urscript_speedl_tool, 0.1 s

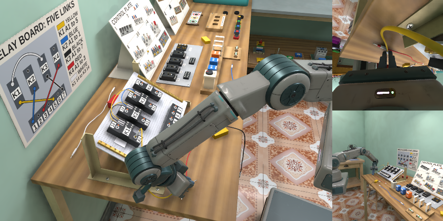R 57 690 509, 51 77 37, -58 0 81, 5. Base. Camera 708, -1 64 77, 100 1 0

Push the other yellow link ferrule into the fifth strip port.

speedl(in_tool([0.000, 0.000, 0.000, 0.00, 0.00, 0.00]), a=5)
rq_move(255)
set_base([0.000, 0.000, 0.00])
